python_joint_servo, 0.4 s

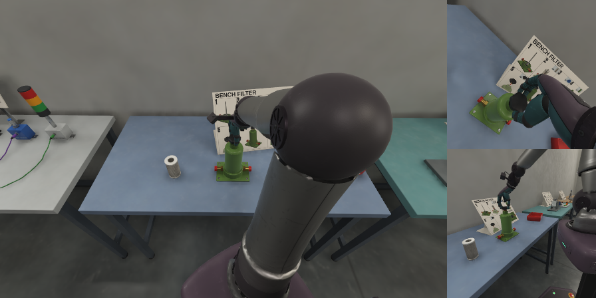R joints 49 8 25 116 -1 20 -5, 475 -178 221, -1 0 -100, 94 -35 0, 42, tips 14 19 124, 24 75 125, 6 75 125, -10 42 56, -22 42 51. Torso joints 717. Base. Camera 12 115 742, 60 -32 -73, -47 -88 0
arm.servo_j([0.861, 0.143, 0.431, 2.016, -0.019, 0.355, -0.082])
arm.gripper.move(0.042)
arm.move_thumb(0.014, 0.019, 0.124)
arm.move_index(0.024, 0.075, 0.125)
arm.move_middle(0.006, 0.075, 0.125)
arm.move_ring(-0.010, 0.042, 0.056)
arm.move_little(-0.022, 0.042, 0.051)
torso.move(0.717)
base.move(0.000, 0.000, 0.000)

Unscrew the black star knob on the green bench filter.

arm.servo_j([1.282, 0.311, 0.781, 1.893, 0.429, 0.610, -1.119])
arm.gripper.move(0.027)
arm.move_thumb(0.019, 0.055, 0.112)
arm.move_index(0.022, 0.055, 0.120)
arm.move_middle(0.006, 0.056, 0.119)
